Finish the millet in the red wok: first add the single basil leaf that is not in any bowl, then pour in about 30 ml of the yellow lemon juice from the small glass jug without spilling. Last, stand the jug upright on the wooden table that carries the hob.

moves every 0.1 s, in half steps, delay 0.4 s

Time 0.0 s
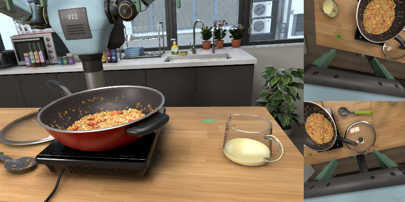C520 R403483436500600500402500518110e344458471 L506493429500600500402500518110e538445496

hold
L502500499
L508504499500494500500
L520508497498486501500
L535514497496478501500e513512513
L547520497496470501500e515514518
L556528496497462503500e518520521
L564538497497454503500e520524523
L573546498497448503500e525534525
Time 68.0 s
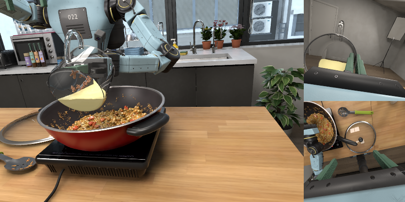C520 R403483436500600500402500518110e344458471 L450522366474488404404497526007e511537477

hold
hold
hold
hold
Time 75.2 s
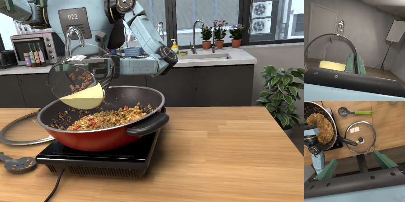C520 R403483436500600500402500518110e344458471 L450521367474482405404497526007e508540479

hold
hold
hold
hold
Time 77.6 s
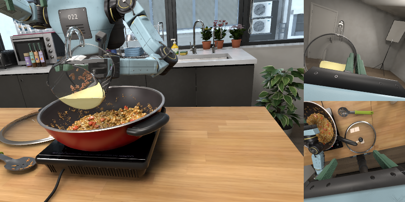C520 R403483436500600500402500518110e344458471 L450521367474482405404497526007e508540479

hold
hold
hold
hold
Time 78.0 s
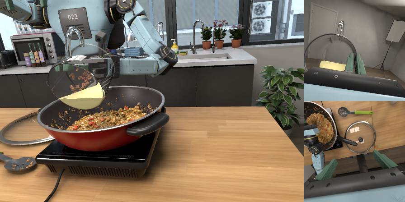C520 R403483436500600500402500518110e344458471 L450521367474482405404497526007e508540479

hold
hold
hold
hold
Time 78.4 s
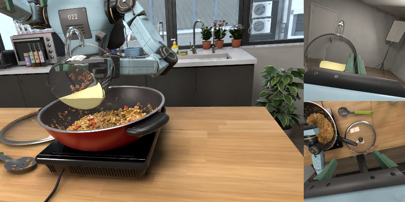C520 R403483436500600500402500518110e344458471 L450521367474482405404497526007e508540479

hold
hold
hold
hold
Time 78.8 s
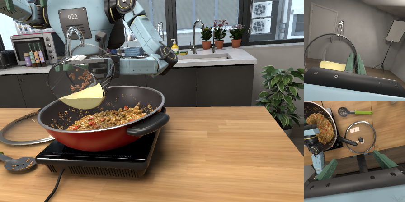C520 R403483436500600500402500518110e344458471 L450521367474482405404497526007e508540479

hold
hold
hold
hold
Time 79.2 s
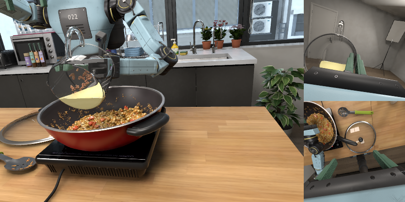C520 R403483436500600500402500518110e344458471 L450521367474482405404497526007e508540479

hold
hold
hold
hold
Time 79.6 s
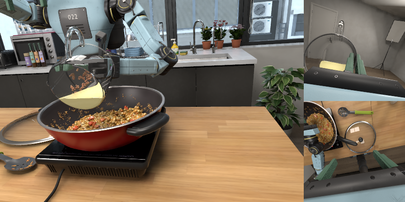C520 R403483436500600500402500518110e344458471 L450521367474482405404497526007e508540479

hold
hold
hold
hold
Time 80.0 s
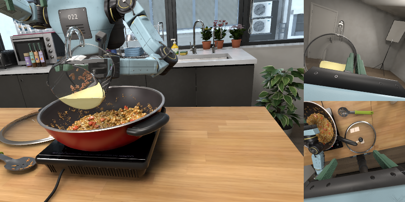C520 R403483436500600500402500518110e344458471 L450521367474482405404497526007e508540479

L500498500498500501500
hold
L499498503497500499500
hold
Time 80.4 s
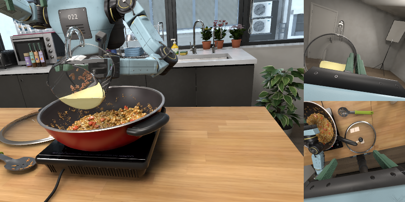C520 R403483436500600500402500518110e344458471 L450521367474482405404497526007e508540479

hold
L500498500
hold
hold
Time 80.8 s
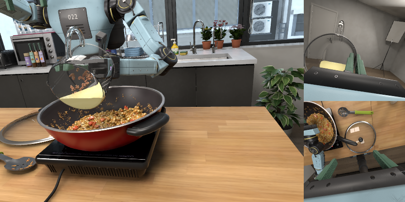C520 R403483436500600500402500518110e344458471 L450521367474482405404497526007e508540479

hold
hold
hold
hold
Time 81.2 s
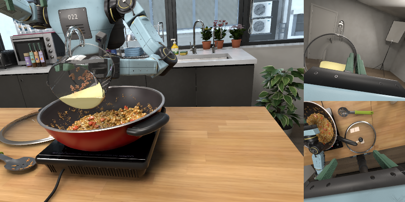C520 R403483436500600500402500518110e344458471 L450521367474481405404498526007e508540479

hold
hold
hold
hold
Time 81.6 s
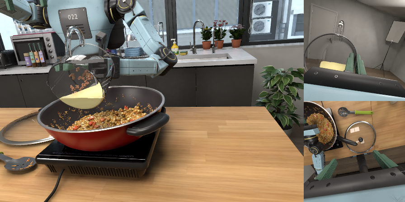C520 R403483436500600500402500518110e344458471 L450521367474481405404498526007e508540479

hold
hold
L500500500502500499500
L499502498504500499500
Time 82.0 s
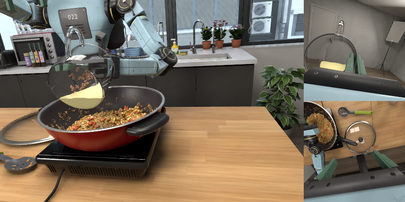C520 R403483436500600500402500518110e344458471 L450521367474481405404498526007e508540479

L499500496506500498500
L501502496508500497500
L501502496508500497500
L499504496508500497500
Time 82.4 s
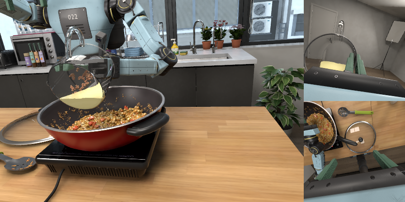C520 R403483436500600500402500518110e344458471 L450521367474482405404497526007e508540479

L499502496508500497500
L499504496508500497500
L501502497506500498500
L500502500506500498500
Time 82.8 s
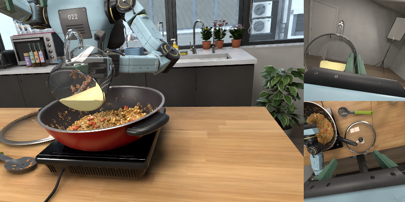C520 R403483436500600500402500518110e344458471 L450522366474488404404497526007e511537477

L500500500
hold
L500500500
hold
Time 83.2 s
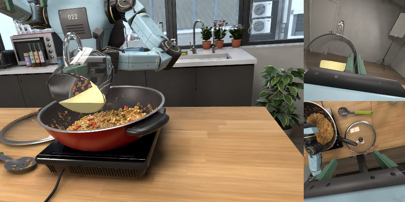C520 R403483436500600500402500518110e344458471 L450523366474494404403496526007e512533475

hold
hold
hold
hold
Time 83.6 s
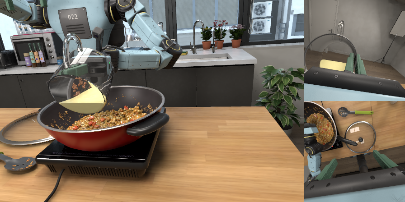C520 R403483436500600500402500518110e344458471 L450523365474496403403496526007e513532474

hold
hold
hold
hold
